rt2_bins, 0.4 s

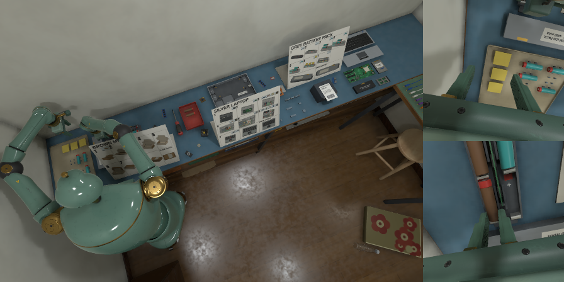R 575 44 26, 0 0 -100, -100 -1 0, 17. L 618 190 170, 0 0 -100, -100 1 0, 61. Base. Camera -100 -482 1354, 29 -8 -95, -33 -94 -2

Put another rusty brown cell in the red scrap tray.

0 128 129 143 128 128 128 233 128 128 128 128 128 128 113 128 128 128
